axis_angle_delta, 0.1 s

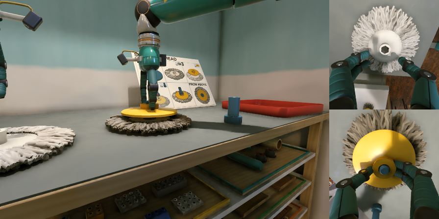R 557 -264 60, 0 0 -100, 95 -32 0, 44, tips 0 -32 145, 12 30 146, -12 29 146. L 526 46 100, 2 2 -100, -100 0 -2, 64, tips 0 41 145, 12 -40 147, -12 -40 146. Base. Camera 165 -51 104, 82 -55 -14, -56 -83 0

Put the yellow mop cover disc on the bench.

right position: 0.0 0.0 0.6; gripper: 2.9; thumb: 0.0 1.7 -0.5; index: 0.0 -1.3 -0.3; middle: 0.0 -1.3 -0.3
left rotation: -0.86 -0.47 -0.17 0.1; gripper: 6.5; thumb: 0.0 0.0 0.0; index: 0.0 0.0 0.0; middle: 0.0 0.0 0.0
